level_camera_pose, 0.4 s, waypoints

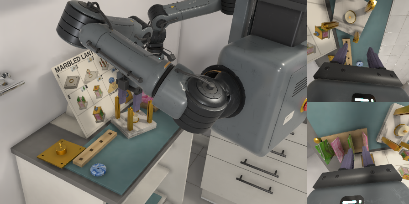R 38 680 1267, 0 100 0, -49 0 -87, 28. L -49 654 1020, -1 100 -1, 77 1 -64, 60. Camera 824, 3 53 85, 100 -6 0
R510670567500600500451500413028 L488664505499600499577501436060

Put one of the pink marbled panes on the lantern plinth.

R504671562500600500451500413028 L471665489499600500588501452060
